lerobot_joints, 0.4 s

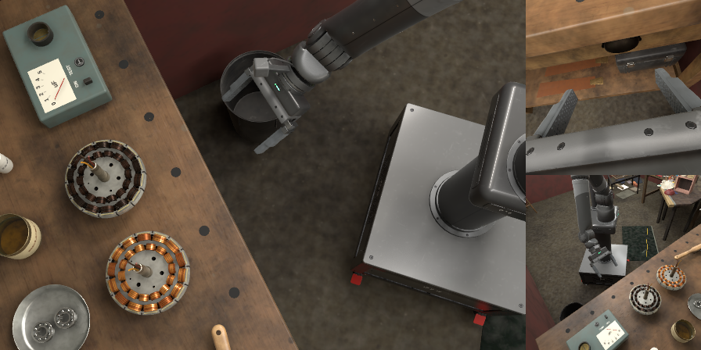R joints 103 31 12 122 102 33 32, 152 -585 143, 57 -52 -63, -65 -76 3, 110. Camera 492 -436 1132, -25 -8 -97, -31 95 0
{"j1.pos": 103.2, "j2.pos": 31.2, "j3.pos": 11.9, "j4.pos": 121.6, "j5.pos": 101.8, "j6.pos": 32.5, "j7.pos": 31.6, "grip.pos": 100}

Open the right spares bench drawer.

{"j1.pos": 101.3, "j2.pos": 48.7, "j3.pos": 12.3, "j4.pos": 115.7, "j5.pos": 125.2, "j6.pos": 46.9, "j7.pos": 7.9, "grip.pos": 100}
